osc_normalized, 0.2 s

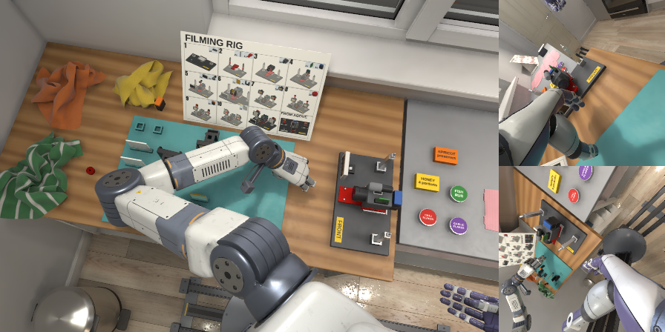R 365 -130 277, -47 88 4, 19 15 -97, 96, tips 15 -12 123, 21 106 124, 4 106 125, -13 107 122, -28 104 102. L 324 329 108, 12 5 -99, -40 92 -1, 74, tips 15 -2 125, 24 -91 126, 7 -91 125, -10 -40 66, -21 -39 60. Base. Camera 38 188 1139, 21 23 -95, 74 -68 0

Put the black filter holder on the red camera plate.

[0.000, 0.000, 0.000, 0.000, 0.000, 0.000, -1.00, 0.000, 0.000, 0.000, 0.000, 0.000, 0.000, 0.000, 0.000, 0.000, 0.000, 0.000, 0.000, 0.000, 0.000, 0.000, -0.265, 0.111, 0.011, -0.014, 0.034, -0.085, -0.54, 0.000, 0.000, 0.000, 0.000, 0.000, 0.000, 0.000, 0.000, 0.000, 0.000, 0.000, 0.000, 0.000, 0.000, 0.000, 0.000, 0.000, 0.000]
